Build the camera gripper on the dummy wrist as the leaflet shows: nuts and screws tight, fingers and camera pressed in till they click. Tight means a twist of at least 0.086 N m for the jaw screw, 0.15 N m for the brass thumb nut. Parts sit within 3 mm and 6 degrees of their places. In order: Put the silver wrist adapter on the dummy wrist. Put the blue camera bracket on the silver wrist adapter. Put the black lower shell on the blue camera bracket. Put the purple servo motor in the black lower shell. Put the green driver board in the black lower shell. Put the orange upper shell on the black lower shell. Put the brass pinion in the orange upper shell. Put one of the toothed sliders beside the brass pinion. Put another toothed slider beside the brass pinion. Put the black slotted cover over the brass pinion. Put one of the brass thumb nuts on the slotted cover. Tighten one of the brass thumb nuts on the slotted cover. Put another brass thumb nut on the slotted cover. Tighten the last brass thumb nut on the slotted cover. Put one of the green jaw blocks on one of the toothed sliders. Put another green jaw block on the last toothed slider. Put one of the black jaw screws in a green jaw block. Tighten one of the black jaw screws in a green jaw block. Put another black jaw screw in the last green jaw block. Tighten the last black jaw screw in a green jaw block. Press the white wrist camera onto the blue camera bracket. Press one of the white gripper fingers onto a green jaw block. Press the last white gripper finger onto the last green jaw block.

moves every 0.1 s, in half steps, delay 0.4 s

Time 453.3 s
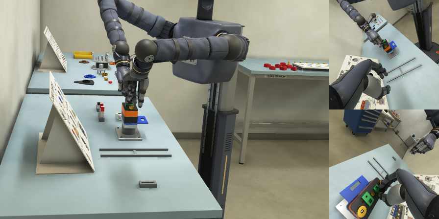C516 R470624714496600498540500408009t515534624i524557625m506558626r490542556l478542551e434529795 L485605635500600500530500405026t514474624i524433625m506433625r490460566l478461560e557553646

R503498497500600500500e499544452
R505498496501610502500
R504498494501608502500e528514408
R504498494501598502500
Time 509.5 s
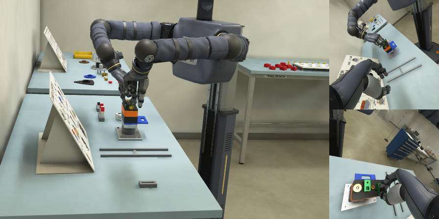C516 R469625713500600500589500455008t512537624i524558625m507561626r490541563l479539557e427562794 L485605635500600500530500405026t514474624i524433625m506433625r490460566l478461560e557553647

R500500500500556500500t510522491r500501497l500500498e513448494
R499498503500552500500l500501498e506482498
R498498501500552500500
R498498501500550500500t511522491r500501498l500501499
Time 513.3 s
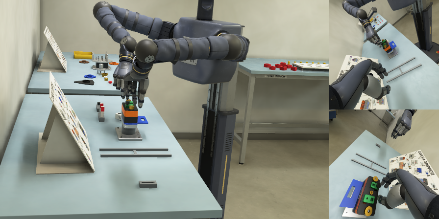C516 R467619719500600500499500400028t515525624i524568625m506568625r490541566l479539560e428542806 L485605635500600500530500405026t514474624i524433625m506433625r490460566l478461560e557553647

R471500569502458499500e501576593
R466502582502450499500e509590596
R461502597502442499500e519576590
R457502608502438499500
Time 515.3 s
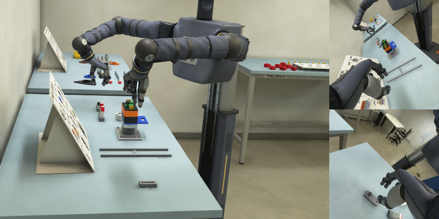C516 R426634814501600499593499537028t515525624i524568625m506568625r490541566l479540560e441563865 L485604635500600500530500405026t514474624i524433625m506433625r490460566l478461560e557553647

R500508500
hold
hold
hold
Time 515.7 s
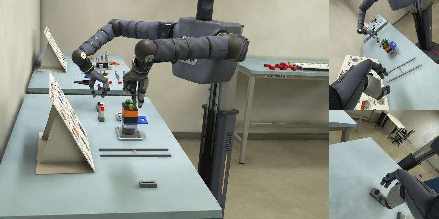C516 R425647814501600500593499537028t515525624i524568625m506568625r490541566l479540560e438565861 L485604635500600500530500405026t514474624i524433625m506433625r490460566l478461560e557553646

R502514499
R504528498501500502500
R504530500
R502524499
R500520500
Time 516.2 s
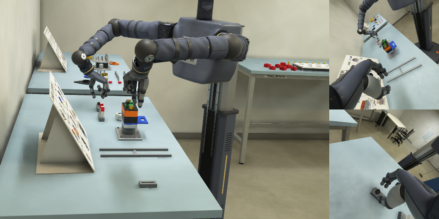C516 R425647814501600500593499537028t515525624i524568625m506568625r490541566l479540560e438565861 L485605635500600500530500405026t514474624i524433625m506433625r490460566l478461560e557553646

R501518502
R500512500
hold
hold
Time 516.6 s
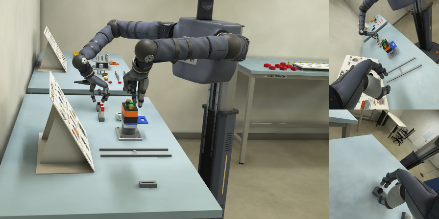C516 R426653814500600500593500537028t515525624i524568625m506568625r490541566l479540560e437567859 L485605635500600500530500405026t514474624i524433625m506433625r490460566l478461560e557553647

hold
Rt500505500i500496500m500495500
hold
Rt500505500i500496500m500495500
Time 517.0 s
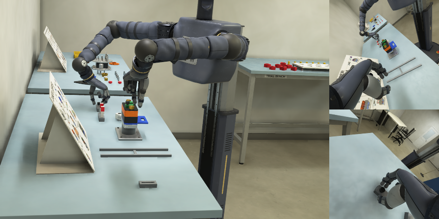C516 R426656814500600500593500537028t515525624i524568625m506568625r490541566l479540560e437568858 L485605635500600500530500405026t514474624i524433625m506433625r490460566l478461560e557553647

Rt500504500i500496500m500495500
Rt500503500i500496500m500495500
Rt500504500i500496500m500495500
Rt500504500i500496500m500495500
Rt500502500i500495500m500494500
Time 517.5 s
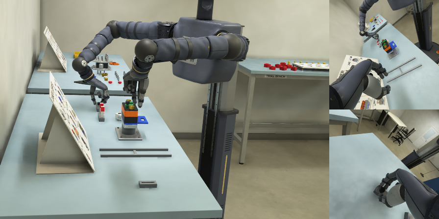C516 R426655814500600500593500537018t515530624i524564625m506563625r490541566l479540560e437568858 L485605635500600500530500405026t514474624i524433625m506433625r490460566l478461560e557553647

Rt500502499i499499500m500498499r500500499
Rt501507498i499498499m500497498r500500498l500500498
Rt501512496i499497498m500496497r500500497
R500500500i499495498r500500497l500500497
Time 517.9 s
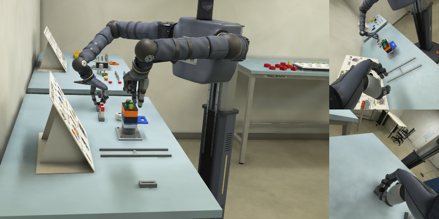C516 R426655814500600500593500537011t515533625i524560626m506558626r490541566l479540560e437568858 L485605635500600500530500405026t514474624i524433625m506433625r490460566l478461560e557553647

Rt501511497i499494498m500494497r500500497
Rr500500497l501500498
Rr499500497l501501498
Rr499500497l501501498
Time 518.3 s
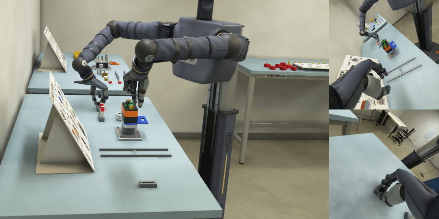C516 R426655814500600500593500537009t515534624i524560625m506558626r490541564l479540558e437568858 L485605635500600500530500405026t514474624i524433625m506433625r490460566l478461560e557553647

hold
R500492500r500501497l500500498
R500480500
R500468500r500501497l500500498
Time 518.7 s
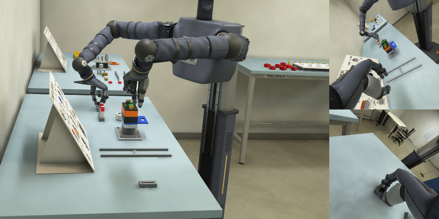C516 R426655814500600500593500537009t515534624i524560625m507557625r490540561l479540555e437568859 L485605635500600500530500405026t514474624i524433625m506433625r490460566l478461560e557553647

R502460499
R502442499
R500416500r500501499l500501499
R500392500
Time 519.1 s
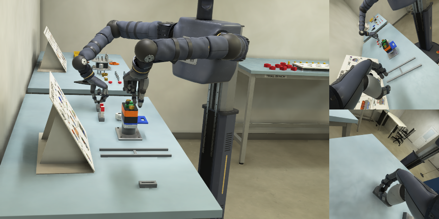C516 R426653814500600500593500537009t515534624i524560625m507557625r490541558l479540553e437567859 L485605635500600500530500405026t514474624i524433625m506433625r490460566l478461560e557553647

R502380499e515474520 Le500502500
R514390477500492500500
R531416441500480500500
R546450409502470499500
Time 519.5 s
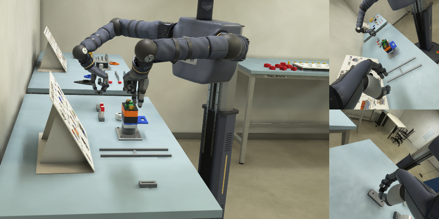C516 R426638814500600500593500537009t515534624i524560625m507557625r490542556l478541551e440565863 L485605635500600500530500405026t514474624i524433625m506433625r490460566l478461560e557553647

R554480392502464499500
R558496386502462499500e444482395
R560500385500462500500e449480376
R560500385499462498500e458482370
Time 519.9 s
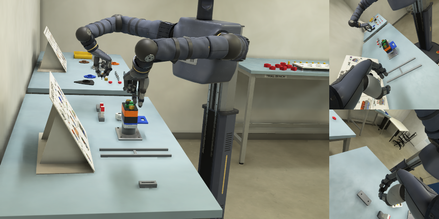C516 R430617806499600499589501546009t515534624i524560625m507557625r490542556l478542551e440560864 L485604636500600500530500405026t514474624i524433625m506433625r490460566l478461560e557553646

R560500387499462498500e469488361
R562500386497462499500e482492356
R560500385498462501500e495496352
R560500385498462501500e510496350
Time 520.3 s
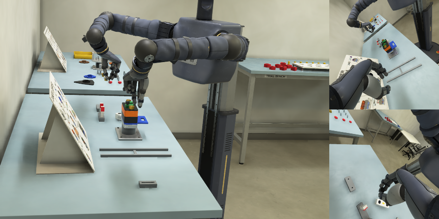C516 R443616782499600501572501569009t515534624i524560625m507557625r490542556l478542551e429556841 L485605635500600500530500405026t514474624i524433625m506433625r490460566l478461560e557553646

R560500387498462501500e527476354
R560500387500462500500e541476356
R560498387500462500500e552492362
R554502398497464499500e554506383
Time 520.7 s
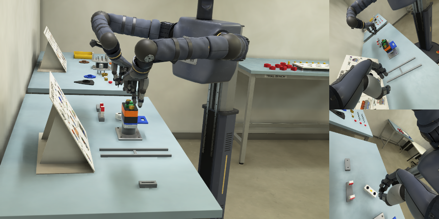C516 R456616758499600501550500587009t515534624i524560625m507557625r490542556l478542551e425554810 L485605635500600500530500405026t514474624i524433625m506433625r490460566l478461560e557553646

R543508418497472499500e549510412
R526514450498482501500e535510444
R510520478498492501500e517512473
R501518497e504506494
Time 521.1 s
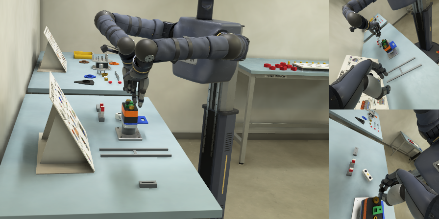C516 R470616733499600501524500597009t515534624i524560625m507557625r490542556l478542551e434551779 L485605635500600500530500405026t514474624i524433625m506433625r490460566l478461560e557553646

R499510503e497504503
hold
hold
hold
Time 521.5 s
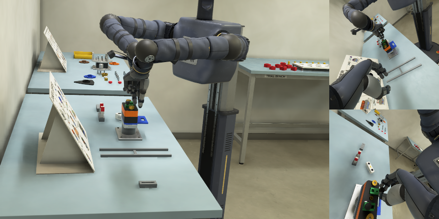C516 R475619724499600500513500599009t515534624i524560625m507557625r490542556l478542551e442553766 L485605635500600500530500405026t514474624i524433625m506433625r490460566l478461560e557553646

hold
hold
hold
hold
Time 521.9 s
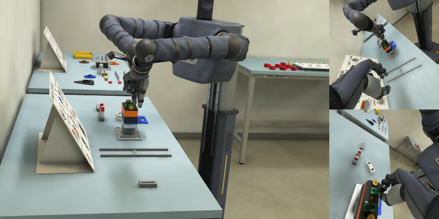C516 R475620724499600500513501599009t515534624i524560625m507557625r490542556l478542551e442554766 L485605635500600500530500405026t514474624i524433625m506433625r490460566l478461560e557553646

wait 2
R498500501500498500500
R496502502
R496506502
R499506503
R500506500
R500506500
R500506500
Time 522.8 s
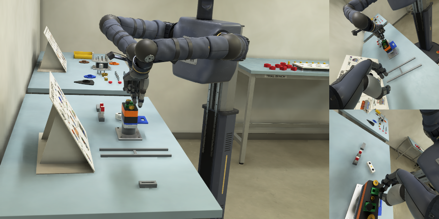C516 R474620724499600500512501599009t515534624i524560625m507557625r490542556l478542551e441554766 L485605635500600500530500405026t514474624i524433625m506433625r490460566l478461560e557553646

R501506502
hold
hold
hold
